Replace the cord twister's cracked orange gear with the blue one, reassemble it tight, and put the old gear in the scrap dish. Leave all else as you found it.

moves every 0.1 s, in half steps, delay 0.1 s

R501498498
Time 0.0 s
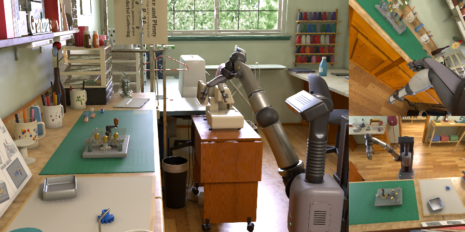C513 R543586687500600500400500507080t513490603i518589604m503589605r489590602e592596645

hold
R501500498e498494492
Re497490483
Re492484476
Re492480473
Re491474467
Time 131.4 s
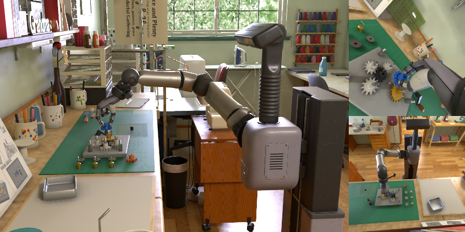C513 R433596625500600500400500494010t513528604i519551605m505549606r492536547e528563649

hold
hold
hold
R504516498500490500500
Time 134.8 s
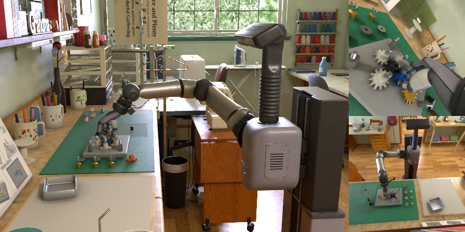C513 R434612626500600500401500484014t513525604i519553605m505550605r492536547e528569652

Rt500491500i500508500m500511500r500498505
Rt500491500i500507500r500498506
Rt500497500i501505500m500505500r500499504
Rt500501501i500500501m500503501r500499504
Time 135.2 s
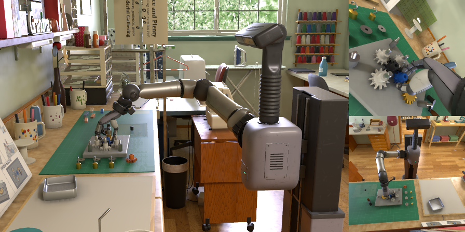C513 R434612626500600500401500484031t513517604i519561605m505561604r492534551e528569652

Rt500503500i500497500
R501494498m500498500
R501472498t500503500i500499500m500499500
R502446501t500508499i500498500m500497499r500500499
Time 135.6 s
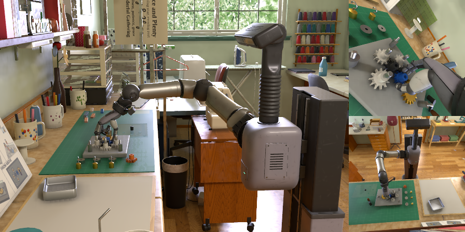C513 R434612626500600500401500484031t513518604i520561605m505563605r492533555e528569652

R508424517500502500500t501512498i500496500m500495499r500500497
R514420541500504500500t500499500i500499500m500498500r500501500e514492504
R524442576500504500500r500500501
R531468608500504500500
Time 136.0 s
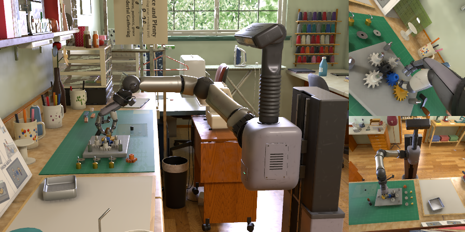C513 R434602628500600500401500485019t513526603i520558605m505559604r492534554e529566652

R536488626500504500500
R539496632500506500500
R541498633t500499500
R539498635503506499500
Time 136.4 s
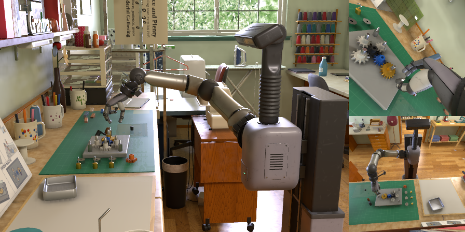C513 R440598648500600499401500487027t513520604i520559605m505560605r492533555e535570657

R539500635
R538500634501506498500
R537506631500506500500
R536516623
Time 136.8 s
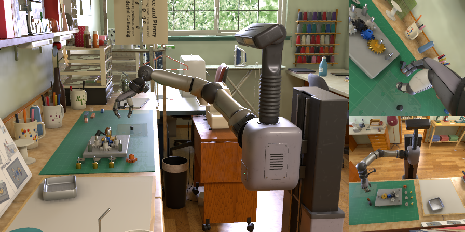C513 R446598670500600500400500490027t512519604i520559605m505560605r492533555e539574661

R527534593502504501500
R519546558503504499500
R509538526
hold
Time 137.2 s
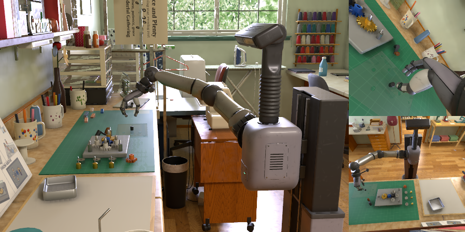C513 R450603688500600500400500493027t512519604i520559605m505560605r492533555e539577662

hold
hold
hold
R501524498500498500500
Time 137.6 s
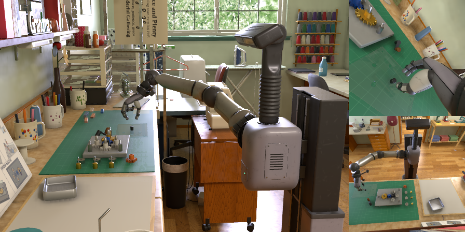C513 R451606689500600500400500494027t512519604i520559605m505560605r492533555e540578663

R501548498500496500500e504530512
R501564498e510536514
R500560500e509530511
R501540498499498502500
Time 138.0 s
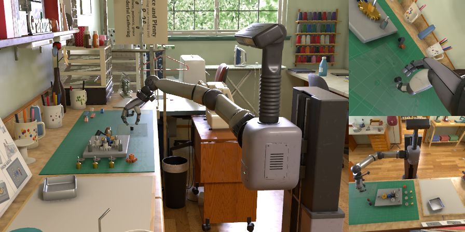C513 R451613689500600500400500492027t512519604i520559605m505560605r492533555e541581664

hold
hold
R501500498500500500500
hold
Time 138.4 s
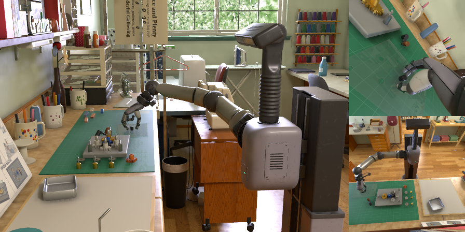C513 R451617689500600500400500491027t512519604i520559605m505560605r492533555e542583665

R501498498
Rt500504500i500496500m500496500
hold
Rt500504500i500496500m500496500
Rt500504500i500495500m500496500
Rm500496500
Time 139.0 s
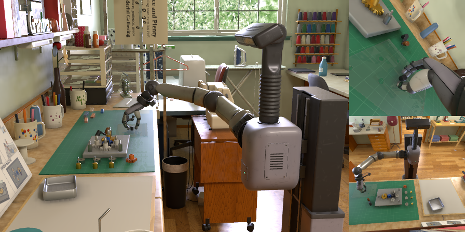C513 R451617689500600500400500491020t513523604i520556605m505556605r492533555e541583665

Rt500503500i500495500m500496500
Rt500503500i500495500m500496500
Rt500504500i500495500m500496500
Rt500504500i500495500m500495500
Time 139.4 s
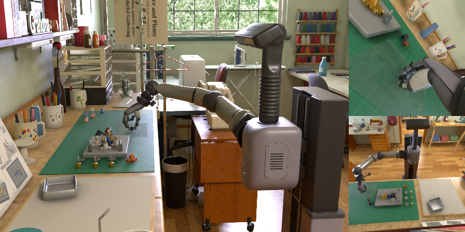C513 R451617689500600500400500491012t513526604i520550605m505552605r492533555e541583665

Rt500501500i500499500m501500500
Rt500505498i499497498m500498498
Rt501511496i499494497m500495497r500500498
Rt501515495i498492497m499493497
Rr500500497
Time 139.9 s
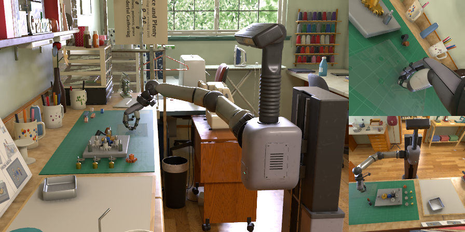C513 R451617689500600500400500491007t513529604i520548605m505550605r492534554e541583665

hold
Rm500493497r500500498
Rr500500498
Rr500500498
hold
Rr500500498
R501488498
R501472498
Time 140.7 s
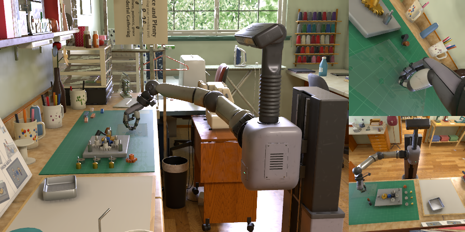C513 R451617689500600500400500491007t513529604i520548605m505549605r492534549e541583665

R499454497r500501499
R501442496
R499428490
R498410482502500501500
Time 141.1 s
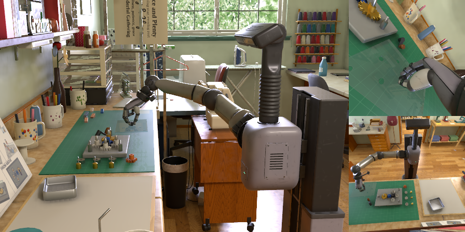C513 R450611689500600500400500491007t513529604i519548605m505549605r492534548e540581664

R492402458r500501499
R485410429504502501500
R477432402
R470460383504502501500
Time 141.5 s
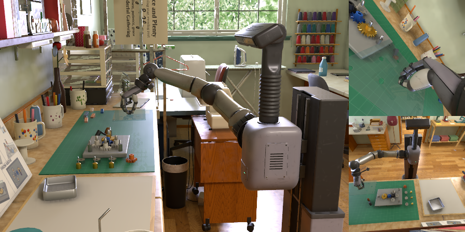C513 R449596682499600501400499492007t513529604i519548605m505549605r492535547e538575661

R468480372
R467492370e495488489
R468496368502500501500
R468498368
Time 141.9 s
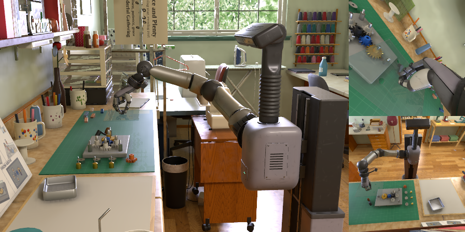C513 R443593662499600503400499493007t513529604i519548605m505549605r492535547e538570659

R467498367502500501500
R467498367501502503500
R468500372
R471504379501502503500
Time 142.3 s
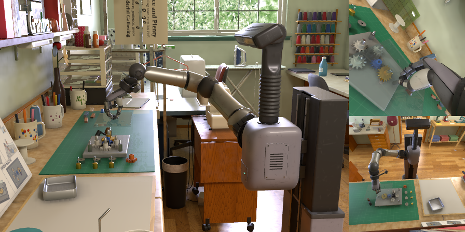C513 R437593640498600504400499493006t513529604i519548605m505549605r492535547e534566655

R479514406502500501500
R489528442
R495530475502500501500e492510502
R500520493e498512506
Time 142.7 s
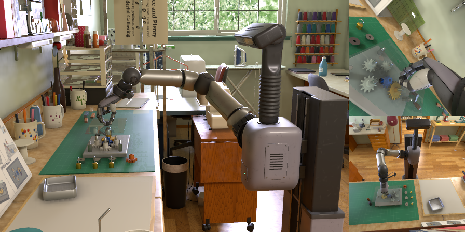C513 R434596626498600505400498494006t513529604i519548605m505550605r492535547e529562649

hold
hold
hold
hold
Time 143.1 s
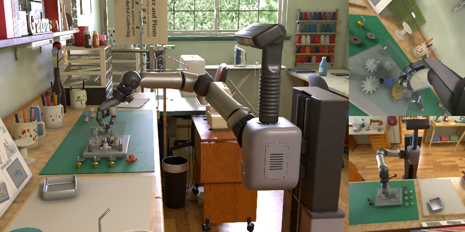C513 R434598625498600505400498494006t513529604i519548605m505550605r492535547e529563649

R503498499
R503500499
R504504498497500501500
R505506496
R505508496
hold
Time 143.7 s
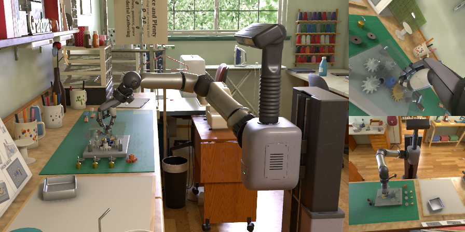C513 R434599625497600504400498494006t513529604i519548605m505550605r492535547e529564650

R502502497
R502502497
R501506498
R501508498
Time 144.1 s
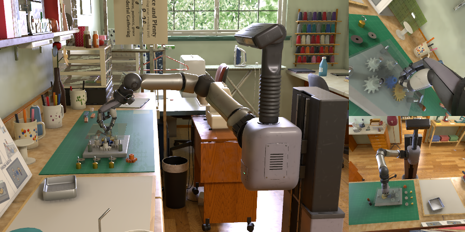C513 R434600625498600503400498494006t513529604i519548605m505550605r492535547e529564650

R501510498
R502510497
R504510498
R503510499
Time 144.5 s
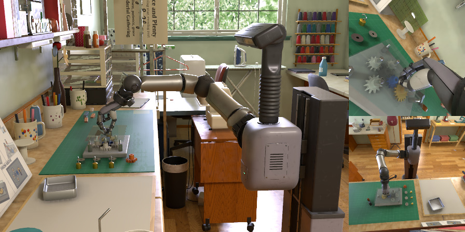C513 R434602625498600503400498494006t513529604i519548605m505550605r492535547e529565651

R503510499
R501510498
R502510497
hold
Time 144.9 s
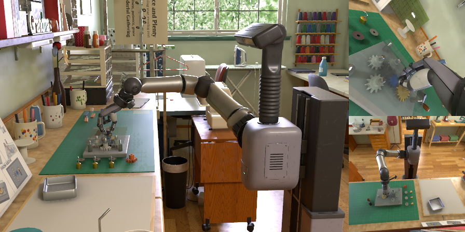C513 R434604625497600503400498494006t513529604i519548605m505550605r492535547e529565651

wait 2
R501498498
R501500498t500510497i499495499m500495498r500501500
Rt500503499i500498499m500498499r500501500
Rt500499500i500501500m500501500r500499500
Rt500498500i500502500m500502500r500499500
Rt500497500i500504500m500503500
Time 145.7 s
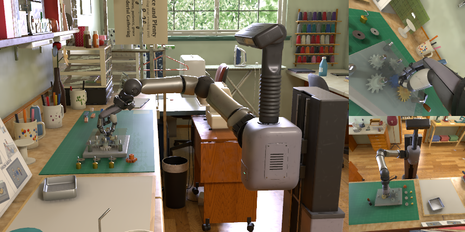C513 R434606625497600503400498494009t513528604i520549605m505551605r492536547e529565651

Rt500496500i500504500m500504500
Rt500488500i500514500m500512500r500499504
Rt500487500i500515500m500514500
Rt500489500r500498505
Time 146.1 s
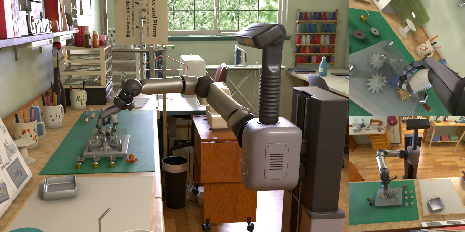C513 R434606625498600504400498494025t512520604i520558606m505559605r492534549e529566651

Rm500505500r500500505
Rr500500504
hold
hold
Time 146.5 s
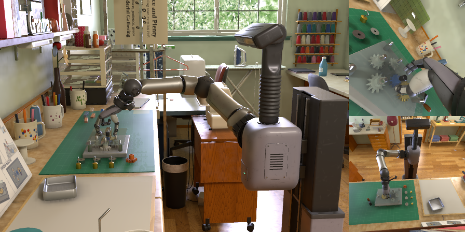C513 R434606625497600503400498494041t512512604i520566605m505566605r492534555e529566651

hold
R501494498
R502474497500502500500
R501452488498506499500
R499452456498516499500
R494464416498526499500
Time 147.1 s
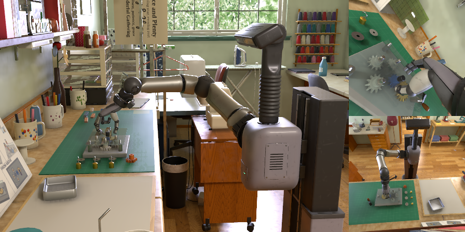C513 R434603625498600503400498495041t512512604i520566605m505566605r492534555e529564650

R489482387498534499500e464456432
R488492374497536501500e458458419
R488498371497536501500e455464409
R489506372497536501500e455470402
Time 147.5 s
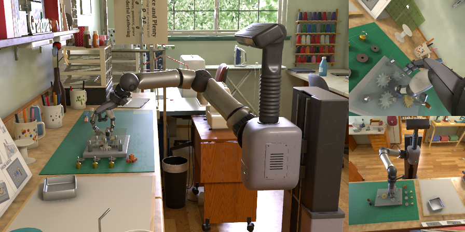C513 R433598610499600502401499511041t512512604i520566605m505566605r492534555e524557640

R490522382498538499500e455480402
R492544398498540499500e458492409
R494556431497536501500
R497560462497528501500
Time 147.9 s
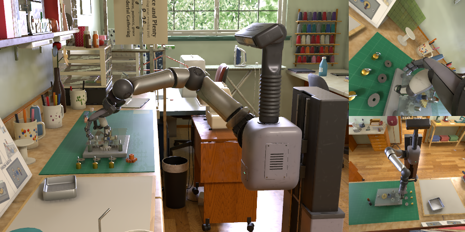C513 R431601590500600501405500533041t512512604i520566605m505566605r492534555e517553624

R500540486
hold
R504504498500502500500
hold
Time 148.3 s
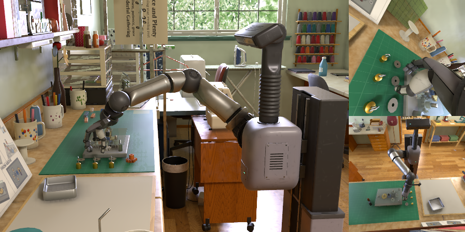C513 R430609585500600500410500544041t512512604i520566605m505566605r492534555e514554619

hold
R501498498
R501510498
R502528501
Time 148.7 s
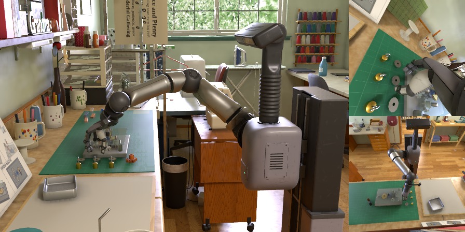C513 R431610585500600500410500544041t512512604i520566605m505566605r492534555e514554618

R503544502
R503550502
R503540499
hold
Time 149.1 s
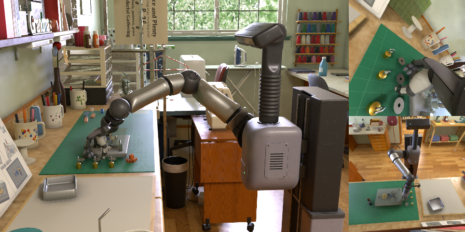C513 R431616586500600500410500544041t512512604i520566605m505566605r492534555e513555619

R501508498
hold
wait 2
Rt500506500i500495500m500495500
hold
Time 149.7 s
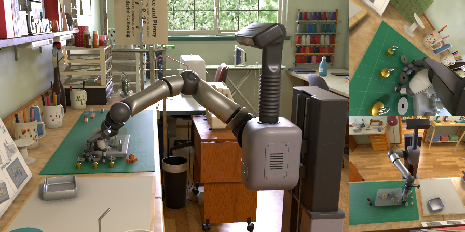C513 R431619586500600500410500544041t512512604i520566605m505566605r492534555e512556619

Ri500495500m500495500
Rt500504500i500495500m500495500
Rt500504500i500495500m500495500
Ri500495500m500495500
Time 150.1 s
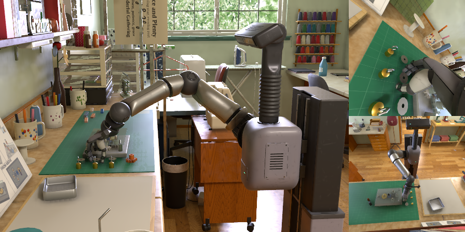C513 R431619586500600500410500544030t513518604i520560605m505561605r492534555e512556619

Rt500504500i500495500m500495500
Rt500504500i500495500m500495500
Rt500501500i500499500m500499500
Rt500506499i500497499m500498499
Rt501512497i499495498m500496498r500500498
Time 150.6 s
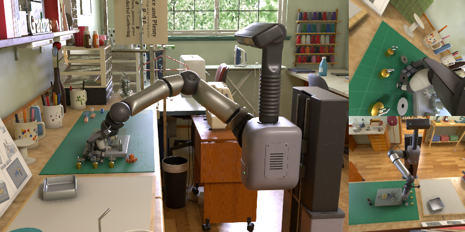C513 R431619586500600500410500544022t513520605i520555606m505555606r492534555e512556619

Rt501515496i499493498m500494497
Rr500500497
Rt501514496i499492498m500492497
Rr500500498
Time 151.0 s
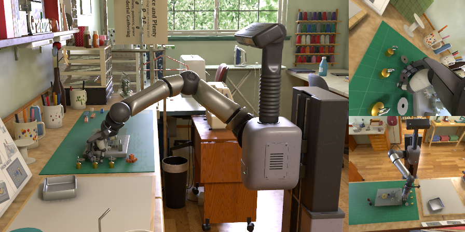C513 R431619586500600500410500544020t513522604i520555605m505555605r492534553e512556619

Rr500500498
Rr500500498
hold
R501484498r500500498
R501458498500496500500e507494507
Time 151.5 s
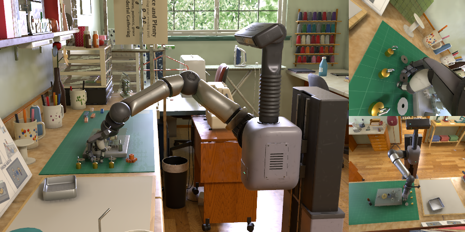C513 R431619586500600500410500544020t513522604i520554605m506555605r492534550e512556619

R503424507500490500500e518488519
R505394525500480500500m499493498r500501499e527484535
R506390555500474500500
R505406590500468500500
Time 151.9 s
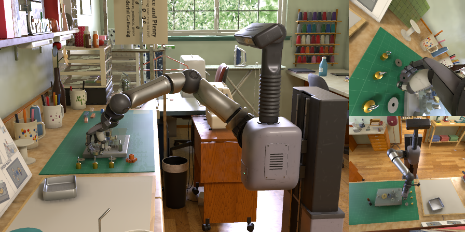C513 R431609587500600500408500540020t513522604i520554605m506555605r492534549e514554621

R505440619500468500500
R505468636500470500500r500501499
R505486643500472500500e538538593
R507496644500474500500e536546587
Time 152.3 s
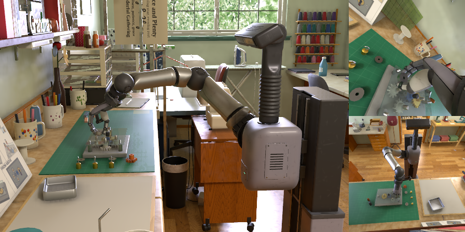C513 R431597604500600500403500523020t513522604i520554605m505555605r492535548e521555634

R506498646502474501500e532550574
R506500646502474501500e528548562
R507498644502474501500e520546549
R507498640500476500500
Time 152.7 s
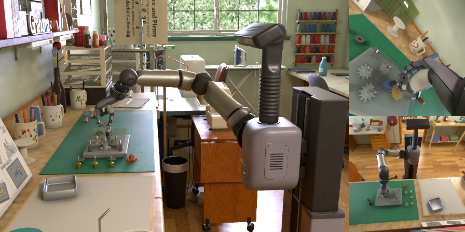C513 R432596629500600500400500508020t513522604i520554605m505555605r492536547e527562647

R506508613500480500500
R504526570501486498500
R503532531503490499500
hold
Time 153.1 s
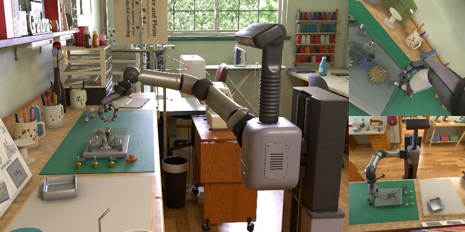C513 R432598649500600499400500496020t513522604i520554605m505555605r492536547e528568652

hold
hold
hold
R499500497
R499502497
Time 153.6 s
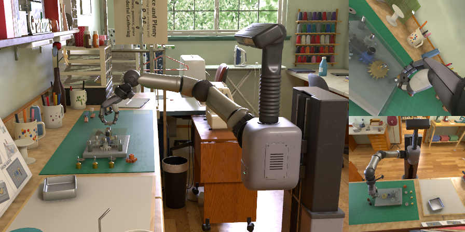C513 R432601650500600500400500494020t513522604i520554605m505555605r492536547e529570653

R501506496
R501508496
R502510497
R501510498
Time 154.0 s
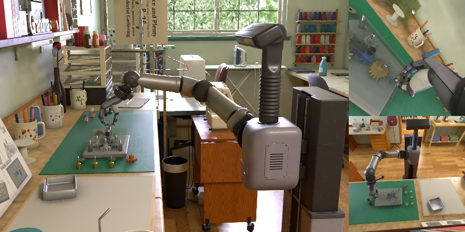C513 R432602650500600500400500494020t513522604i520554605m505555605r492536547e529570653

R501510498
R501510498
R501508498
hold
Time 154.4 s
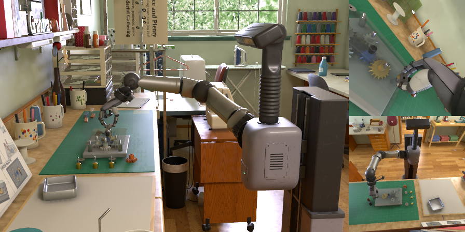C513 R432604650500600500400500494020t513522604i520554605m505555605r492536547e529571654

hold
hold
R501500498
hold
R501502498
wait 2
R513500528t501507498i499497499m500496498
R519500554t500499500i500499500m500499500
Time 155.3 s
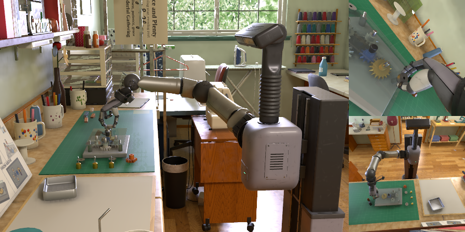C513 R432605650500600500400500494020t513522604i520554605m505555605r492536547e529571654

R495500557t500498500i500501500m500501500
R467500535t498495500i499499499m500504500
R455498482t499495500i499502499m500506500
R464496435t500497500i500504500m500505500r500499504
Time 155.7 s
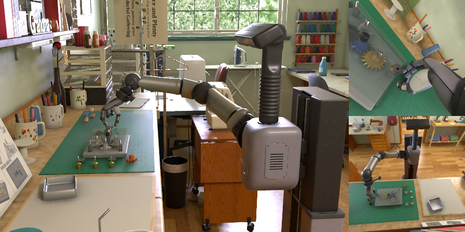C513 R432605658500600500400500494022t513521604i520556605m505556605r492536547e527572654

R490498414r500498505e497490493
R515496414i500502500r500498505
R542496430t510503501r500499504
R560494454499500502500t517509502
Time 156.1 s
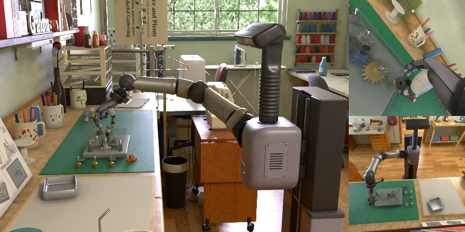C513 R428606649501600501400501494037t499511603i520560605m505560605r492534552e525570651

R557498512
R542500560t501502500r500500501
R514500584t498500500r500500501
R491502588m499496499
